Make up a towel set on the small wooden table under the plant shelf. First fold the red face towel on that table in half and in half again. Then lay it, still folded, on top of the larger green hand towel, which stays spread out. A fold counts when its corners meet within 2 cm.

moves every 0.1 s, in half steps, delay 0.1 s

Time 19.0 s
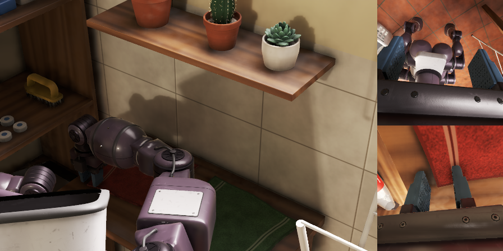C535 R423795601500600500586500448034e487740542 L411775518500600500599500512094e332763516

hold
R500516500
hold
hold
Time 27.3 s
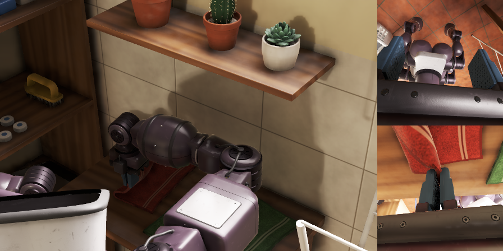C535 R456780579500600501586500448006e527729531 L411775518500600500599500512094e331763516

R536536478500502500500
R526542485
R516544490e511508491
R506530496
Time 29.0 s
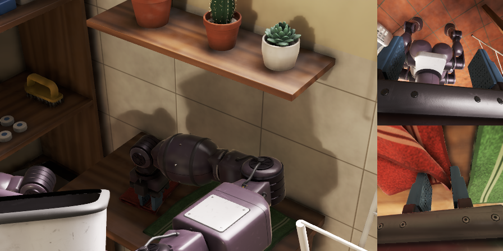C535 R468792572500600501585500448030e538732523 L411775518500600500599500512094e331763516

R500480500
R499460502
R496444505500498500500
R493438515498492499530
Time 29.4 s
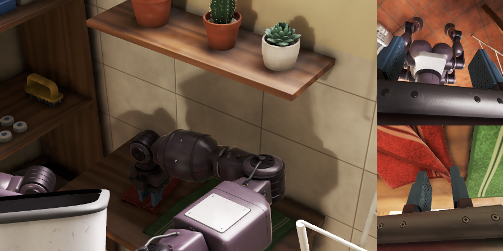C535 R468786573500600501585500448030e538730523 L411775518500600500599500512094e331763516

R484450549498476499500
R470470587500458500500
R461492609500448500500e418508553
R461502614500446500500e407508554
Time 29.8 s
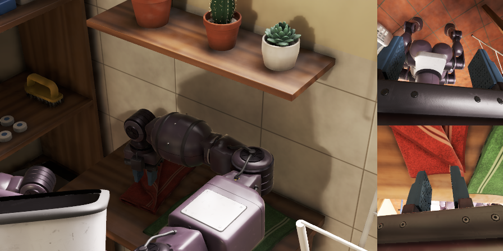C535 R463778585500600500594500467038e532728528 L411775518500600500599500512094e331763516

R464504604500450500500e407508546
R469506591500456500500
R477506570501466498500
R485506548503476499500
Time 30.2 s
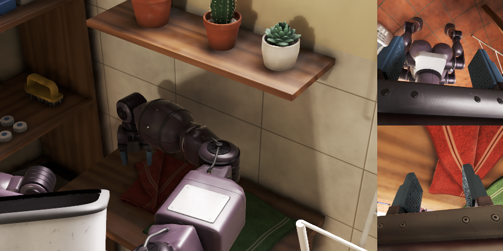C535 R457778605500600499600500499060e514730537 L411775518500600500599500512094e331763516

R492504525
R497502510502496501500
hold
hold
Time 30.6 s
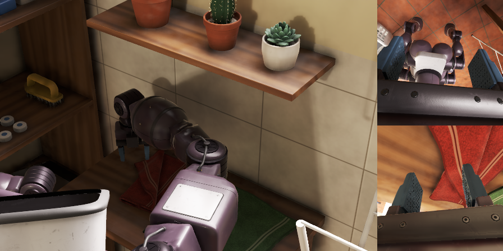C535 R455779609500600500600500507060e506731540 L411775518500600500599500512094e331763516

hold
hold
R502516513500490500475
R505532525500480500500
R504546533498474499500
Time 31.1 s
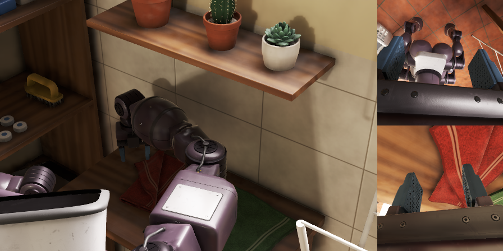C535 R455781611500600500599500512060e506731540 L411775518500600500599500512094e331763516

R504546533500474500500
R501548521500482500500
R502550507
R500544500
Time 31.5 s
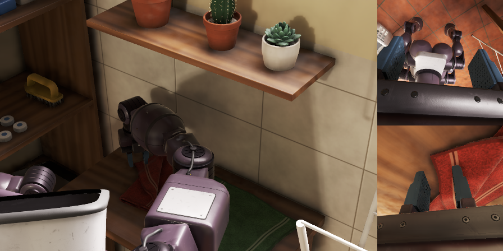C535 R456791616500600500596500526035e499736541 L411775518500600500599500512094e331763516

R500532500
R500518500
hold
hold
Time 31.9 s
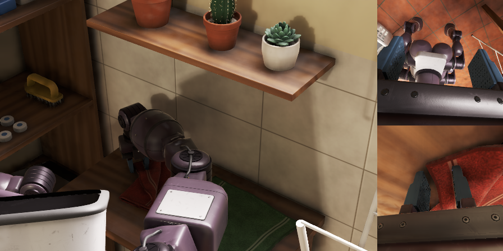C535 R456795616500600500597500526035e497739541 L411774517500600500599500512094e331763516

hold
R500512500499500502486
hold
hold
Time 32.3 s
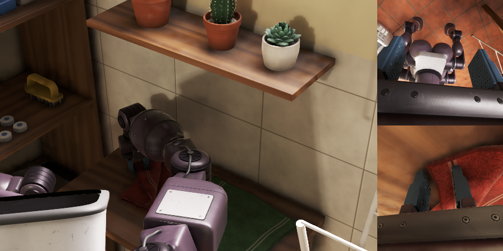C535 R456795616501600500596499526034e497739541 L411775517500600500599500512094e331763516

hold
R500508500501500503490
R504508501499500502490
R510508503499500502497
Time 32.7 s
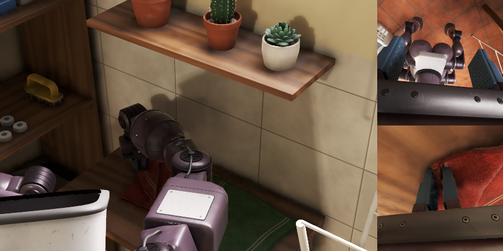C535 R456795617500600501597499526011e497739541 L411775518500600500599500512094e331763516

R513508504
R518510504500500500495
R514510502500500500495
hold
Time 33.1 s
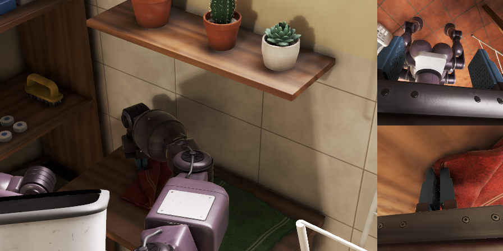C535 R458795617500600501596500527005e498739541 L411775518500600500599500512094e331763516

hold
R504506499498502499500
R508490501500508500500e510486501
R513470500503516499500
R523454499504522499500
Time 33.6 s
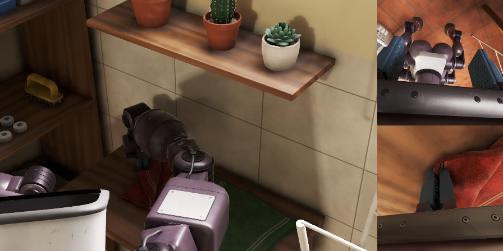C535 R459795617500600500597500525005e499739541 L411775518500600500599500512094e331763516

R530450497504526499500
R540458498504528499500
R545466498504532499500
R551472498504534499500
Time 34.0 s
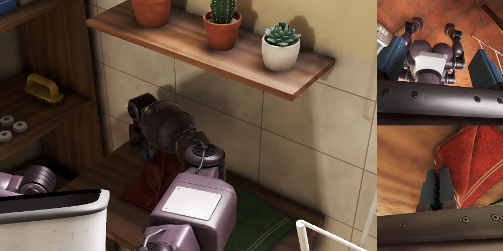C535 R465785617501600504600499508004e506733540 L411774518500600500599500512094e331763516

R556476495504536499500
R560488496504536499500
R560498496504536499500
R556506497504534499500e537494484
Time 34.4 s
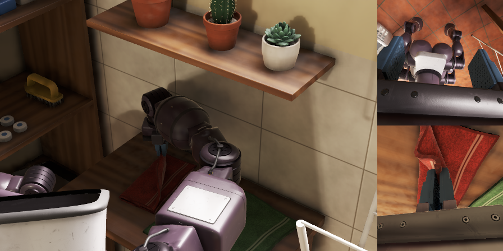C535 R476780616503600507598498483004e515731537 L411774518500600500599500512094e331763516

R549512497504534499500e532496485
R543522497504530499500e525504487
R535534496504528499500e520512490
R525538500504524499500
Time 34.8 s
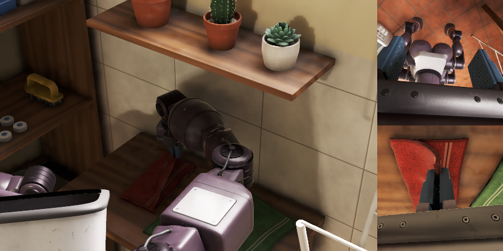C535 R487783616505599509592499460004e522731534 L411774518500600500599500512094e332763516

R517540499504520499500
R508528501
R503510499500504500500
R500500500
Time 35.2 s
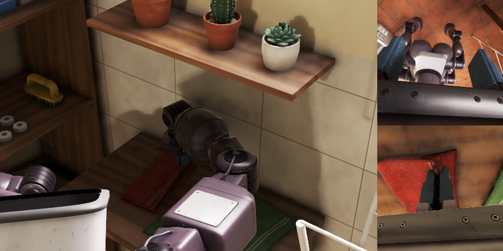C535 R491790616507599511586500448004e524734532 L411775518500600500599500512094e332763516

hold
hold
hold
hold
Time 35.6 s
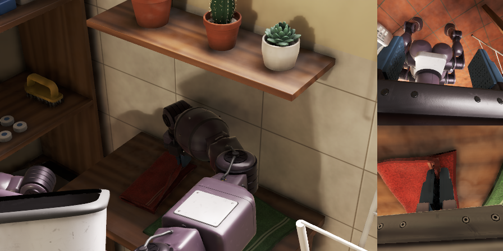C535 R491790616506599510585500448004e524734533 L411775518500600500599500512094e332763516

hold
R497506503500498500500
R496512507500496500526
R496510507
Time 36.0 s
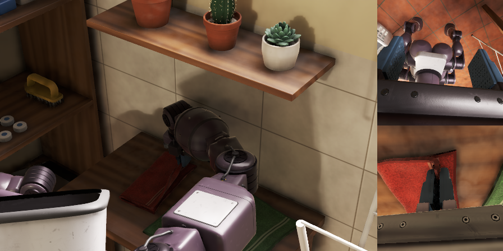C535 R491790616506599510586500448004e523734533 L411775518500600500599500512094e332763516

R499504504
hold
hold
hold
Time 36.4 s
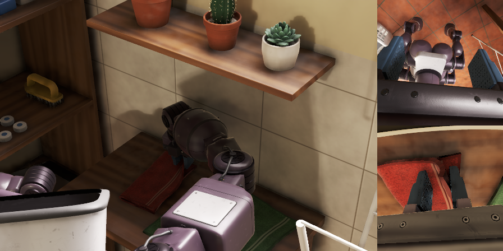C535 R490791617506599510586500450030e522735533 L411775518500600500599500512094e332763516

R500500500
R500482500
R501460498
R498442493500494500500
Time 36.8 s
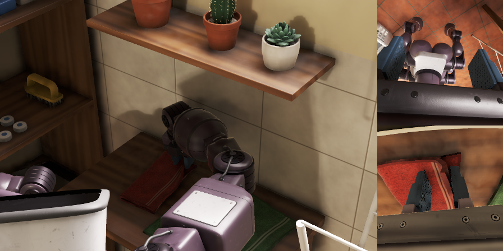C535 R490790617506599510586500450030e522734533 L411775518500600500599500512094e332763516

R492440480499484497540
R482456457497464495500
R475476433496444492500e544474474
R473492422495434490500e545478472
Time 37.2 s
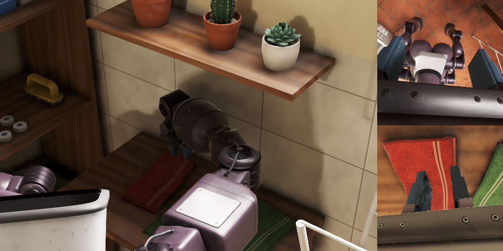C535 R488779612507599511592498461030e527729531 L411775518500600500599500512094e332763516

R469498419495430490500e541484471
R469506419494430492500e538490474
R471508419494430492500
R469508419495432490500
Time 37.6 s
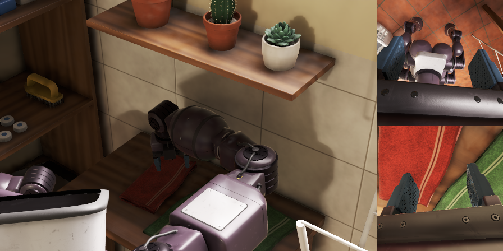C535 R482778596508599512599491508070e536725525 L411775518500600500599500512094e331763516

R468506418495432490500
R469506419495430490500
R471508421494432492500
R473508428494438492500
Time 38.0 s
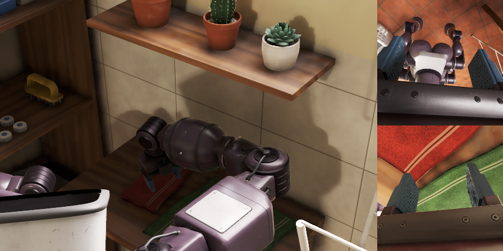C535 R476779579509599514583485554070e541724521 L411775518500600500599500512094e332763516

R476506438494446492500e507490492
R482504452496458494500
R486502466497472497500
R493504481499486497500
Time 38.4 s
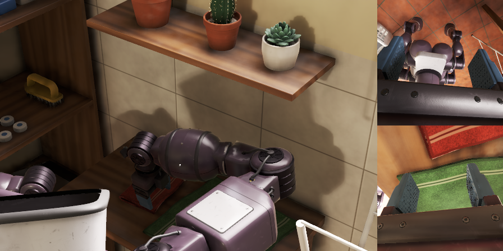C535 R471780566509598515555483581070e543722519 L411774518500600500599500512094e331763516

hold
R498500499
hold
R497502503499500502468
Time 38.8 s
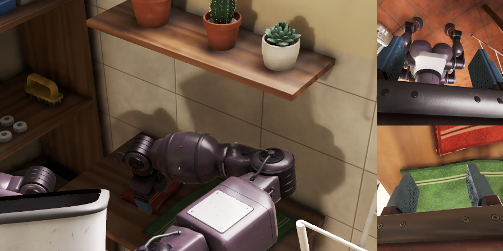C535 R470780564509598515550482585070e543722519 L411775518500600500599500512094e331763516

R489510513
R479516527500500500500
R467524538
R463528545500502500500
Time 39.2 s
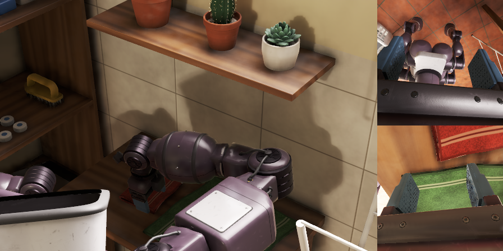C535 R468782567509599515550483585070e541724521 L411775518500600500599500512094e331763516

R463526543
R469526536500502500500
R480532523
R493540508
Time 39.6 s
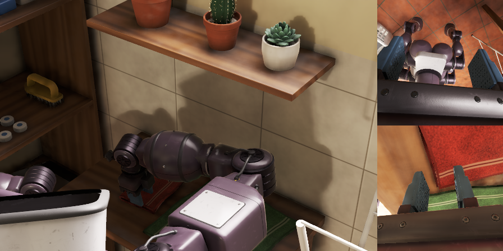C535 R461788575509599514551483584038e532729527 L411775518500600500599500512094e331763516

R500538500e497512503
R500528500
R500514500
R500506500
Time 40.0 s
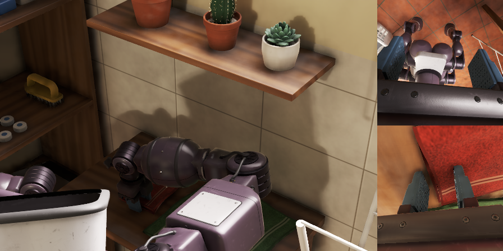C535 R460795576509599514551483584038e530732529 L411775518500600500599500512094e331763516

hold
hold
R500506500501500498487
hold
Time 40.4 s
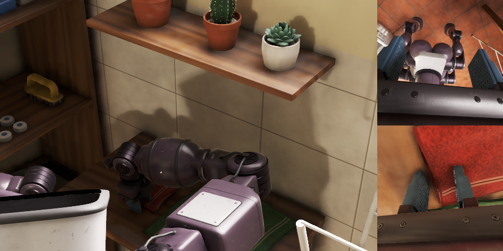C535 R460795576508599514551483584038e531732528 L411775518500600500599500512094e331763516

hold
hold
R503504503500502500500
hold
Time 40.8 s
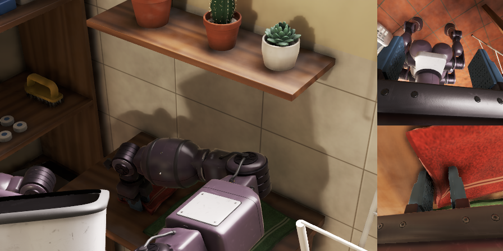C535 R460795576509599515551483584025e530732529 L411775518500600500599500512094e331763516

hold
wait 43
R501504503500500500490
R504504506500500500490
R506504508500500500490
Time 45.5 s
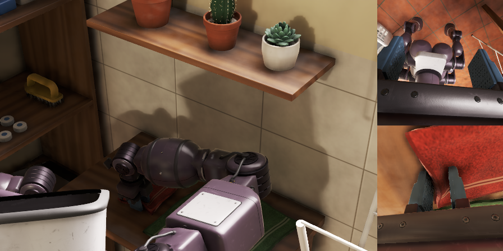C535 R460795576509599515551483584025e530732529 L411775518500600500599500512094e331763516

R508504509500500500493
R507504511
hold
hold
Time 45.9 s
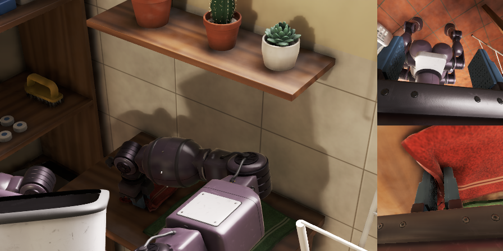C535 R461795578509598515551483584013e531732528 L411775518500600500599500512094e331763516

hold
R502506501498500499494
R502506501498500499494
hold
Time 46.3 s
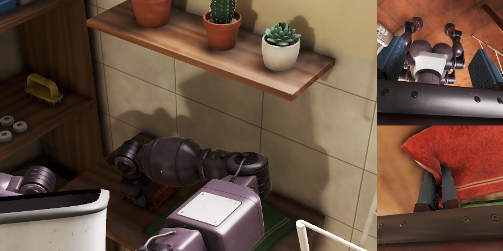C535 R461795578509599515551483584008e531732529 L411775518500600500599500512094e331763516

hold
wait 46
R503496503
R506476506497500501500
R510460514495500503500
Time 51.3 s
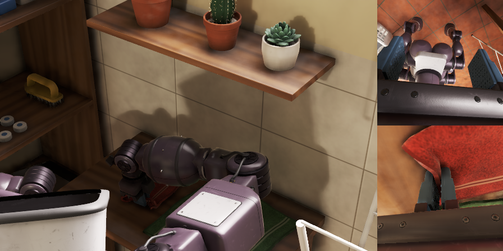C535 R461794579509599514551483584008e531732529 L411775518500600500599500512094e331763516

R512450521494500504500
R516450528494502504500
R524456537492502504500
R528462545491500503500
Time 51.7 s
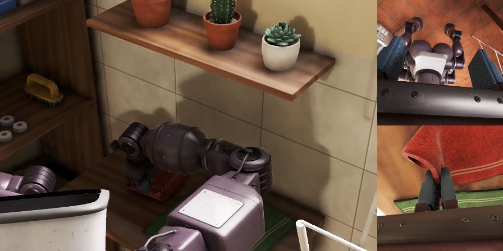C535 R464784583506599510552488584007e532728528 L411774518500600500599500512094e332763516

R530466550490500505500
R532474552492500506500e489488507
R535482555492500506500
R535490555492500506500
